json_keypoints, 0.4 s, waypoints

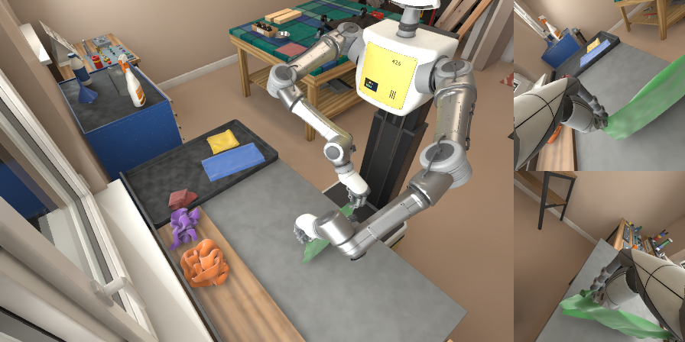R 479 226 152, 0 2 -100, -1 100 2, 0, tips 16 38 134, 25 51 135, 6 51 136, -11 52 131. L 719 229 151, 0 2 -100, -1 100 2, 0, tips 17 -43 135, 25 -55 136, 7 -55 135, -11 -52 132. Base. Camera 1138 607 1061, -37 -59 -72, -81 59 -7
{"right": {"points": [479.2, 223.9, 272.3, 479.1, 216.2, 152.1, 478.9, 236.2, 152.5], "thumb": [16.5, 37.9, 133.8], "index": [24.6, 51.1, 134.5], "middle": [6.2, 51.2, 135.7], "ring": [-11.2, 51.5, 131.3]}, "left": {"points": [718.5, 227.1, 271.4, 718.6, 239.2, 151.6, 718.7, 219.2, 151.3], "thumb": [17.2, -43.1, 134.8], "index": [24.7, -55.3, 136.0], "middle": [6.9, -55.0, 135.4], "ring": [-11.0, -51.6, 131.7]}, "base": [0.0, 0.0, 0.000]}

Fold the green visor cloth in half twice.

{"right": {"points": [479.0, 219.1, 254.6, 478.5, 216.9, 134.3, 478.3, 236.9, 135.5], "thumb": [17.4, 46.7, 131.1], "index": [23.5, 45.3, 132.8], "middle": [5.7, 48.2, 133.7], "ring": [-11.2, 52.2, 131.3]}, "left": {"points": [718.5, 222.2, 255.1, 717.9, 239.8, 136.0, 718.0, 219.8, 134.7], "thumb": [20.0, -64.9, 126.1], "index": [21.6, -41.1, 129.9], "middle": [6.2, -48.1, 132.0], "ring": [-11.0, -52.0, 131.7]}, "base": [-0.1, 0.0, 0.000]}
